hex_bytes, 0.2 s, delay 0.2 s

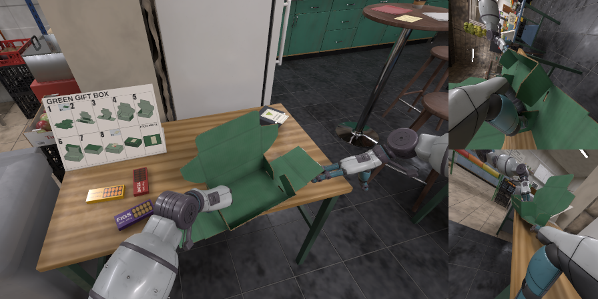R 430 711 556, -17 99 1, -98 -17 4, 119, tips 24 -39 140, 37 177 120, 3 182 134. L -46 672 475, -17 77 61, -94 5 -32, 0, tips 19 -49 152, 29 -67 155, 6 -64 153. Base. Camera 1505, -1 68 73, 100 1 0

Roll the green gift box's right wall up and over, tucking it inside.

79D7217BA8128007E31517EA8ED8527C058192A7F959E8C4800800800800800800FFF800800800800800800800800800800800800
